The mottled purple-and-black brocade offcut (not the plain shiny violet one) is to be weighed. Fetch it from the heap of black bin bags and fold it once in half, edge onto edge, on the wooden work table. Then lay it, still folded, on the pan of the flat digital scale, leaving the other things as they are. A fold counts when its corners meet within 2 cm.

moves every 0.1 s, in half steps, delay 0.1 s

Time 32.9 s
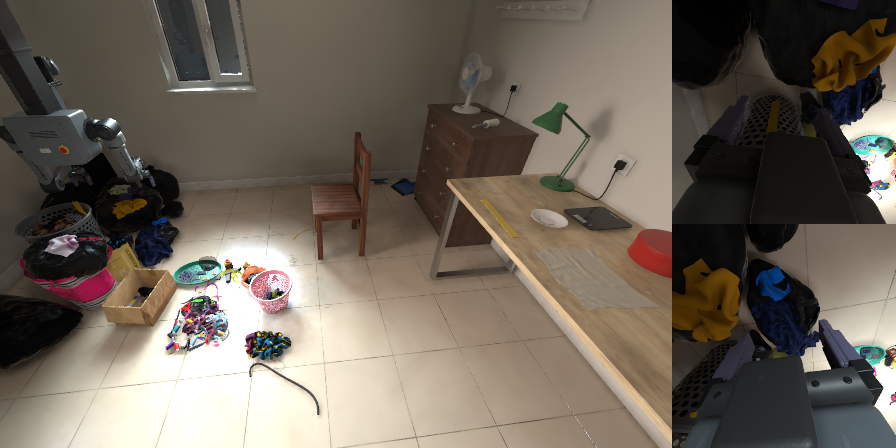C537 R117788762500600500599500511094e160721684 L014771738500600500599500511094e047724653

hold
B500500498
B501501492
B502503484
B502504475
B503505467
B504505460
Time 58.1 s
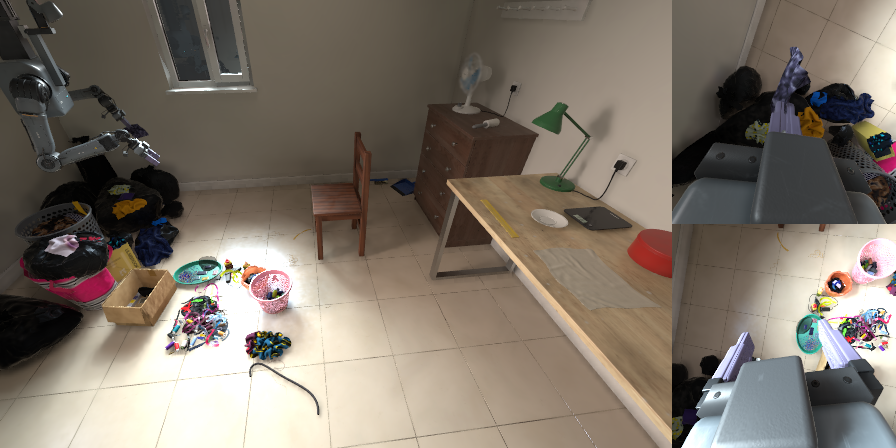C537 R226686663551582525544500410094e123659603 L098681812525593528535518408002e013619762

R500456500e499460503 L500456500e500458500
R500458500e500460500 L500458500e500458500
R500460500e501460497 L500460500e499458498
R500462500e499460498 L500462500e499460498
R500462500e500460500 L500460500e499460498
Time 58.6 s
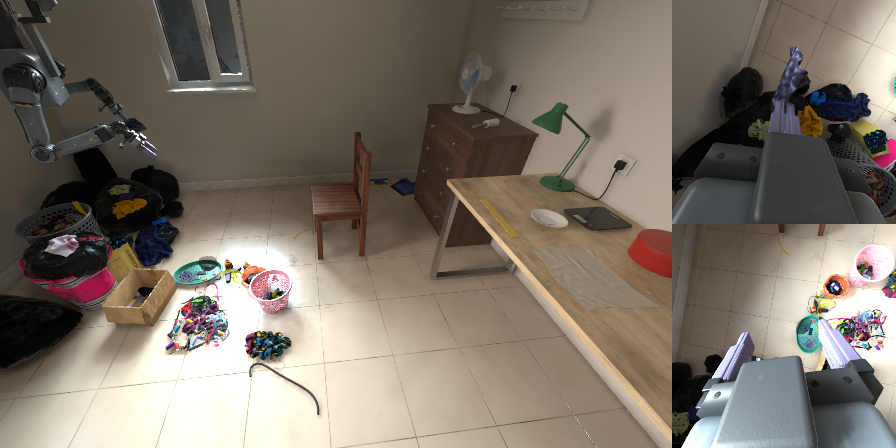C537 R226674663551582525543500410094e123648603 L097670812525593528535518408002e013608762

R498460501e500460500 L500460500e500460500
R500462500e501460497 L500464500e499462498
R500470500e502460492 L500470500e500464496
R500476500e502464492 L500476500e502470495
R500482500e500476496 L502482499e500480496
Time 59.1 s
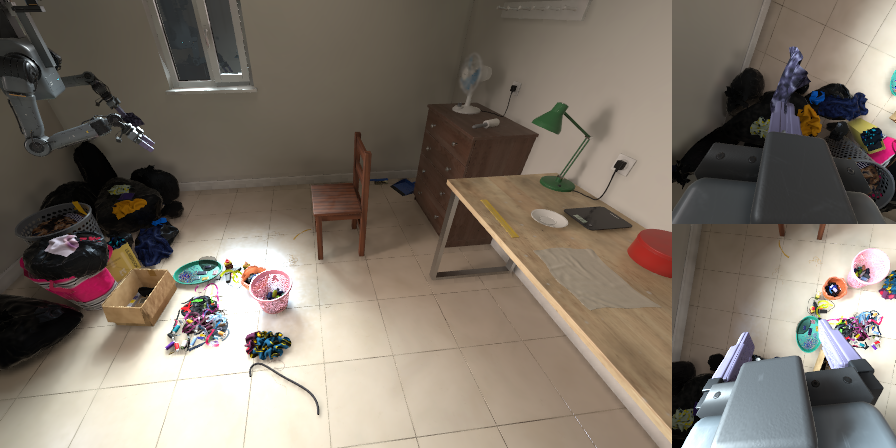C537 R226665663551582525544500410094e123637602 L097661812524593528535518408002e013598762

R500490500e500490500 L500490500e499490498
hold
L500498500
hold
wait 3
B503499498
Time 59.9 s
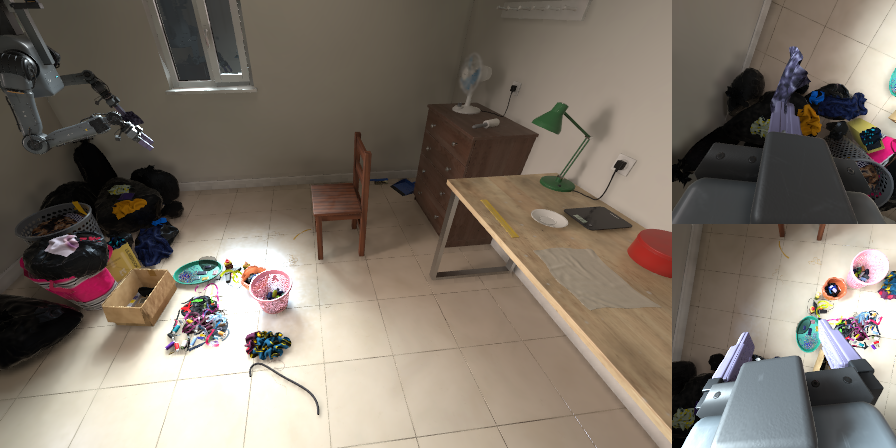C537 R226664663551582525544500410094e123635602 L098660812524593528535518408002e013597762

B508498495
B513497492
B518496490
B522494487
B526493484
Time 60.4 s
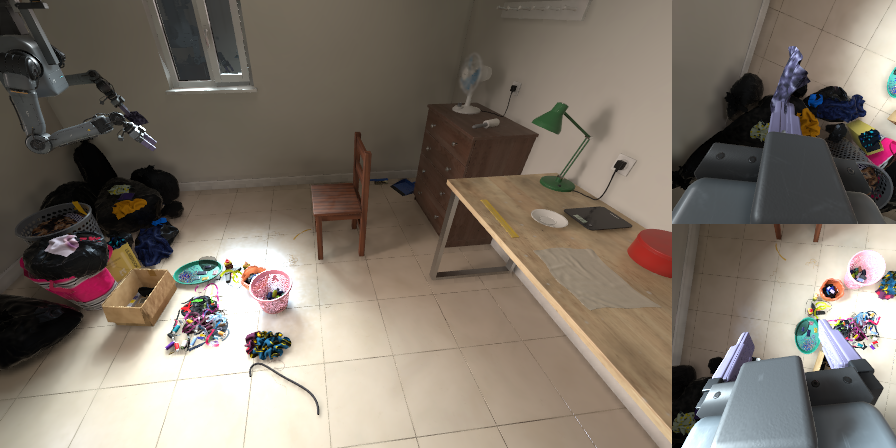C537 R233664661552582523541500409094e129635603 L110660813525593527532518407002e024597766

B530492481
B535491479
B539490477
B542488474
B546487472
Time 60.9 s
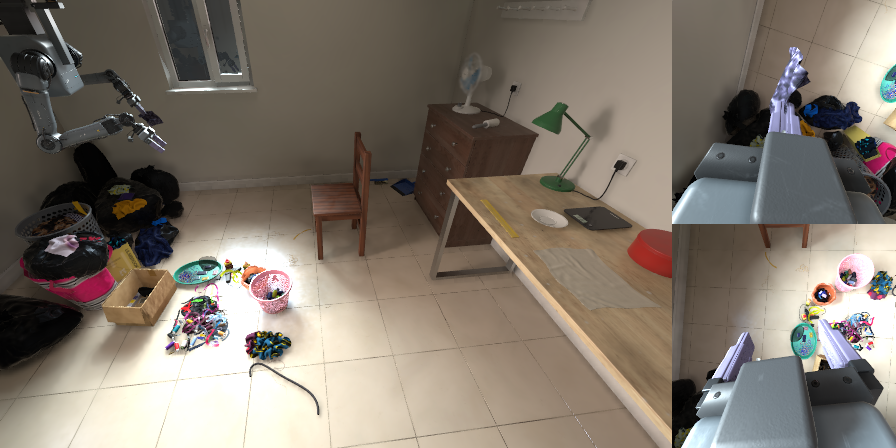C537 R252664653554582519533500405094e143635604 L142659815528593525524518405002e053597775

B549486470
L503498501502500499500 B552486468
B555485466
B559484464
L502500499 B561483463
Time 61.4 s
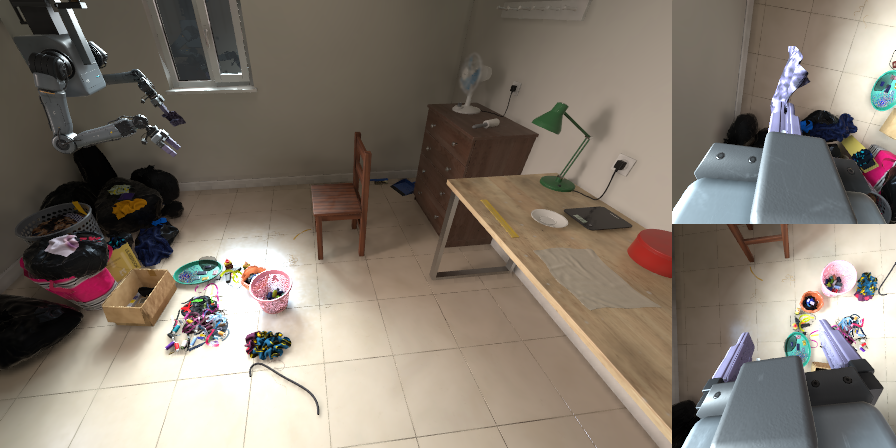C537 R279664637556582512520500402094e165635603 L191659813531593522512519403002e097597784

B563482462
B565481460
B567481459
B568481459
B569480458
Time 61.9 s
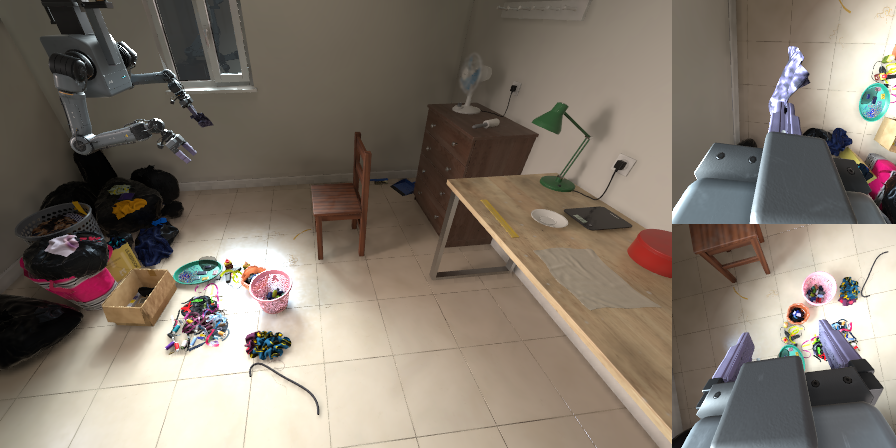C537 R310664615557582503505500400094e191635598 L249659801534593517497519402002e152597787

B569479457
B570480457
B571480456
B571480456
B570480457
